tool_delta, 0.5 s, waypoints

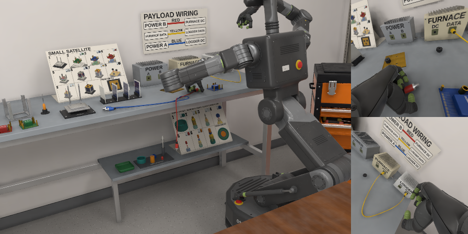R 411 228 2211, 0 100 0, -60 0 80, 19, tips 16 23 107, 17 70 107, 6 43 74, -10 40 66, -21 39 59. L 96 543 1972, 22 91 34, 84 0 -54, 19, tips 16 -23 107, 17 -70 107, 6 -44 73, -10 -40 65, -22 -39 59. Base. Camera 1341, -1 33 94, 100 4 0

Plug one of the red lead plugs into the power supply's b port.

R500500500t500500500i500500500m500500500r500500500l499501499 L499500502500500500481t502485495i503517494m500500498r499500498l501500498 B500500500
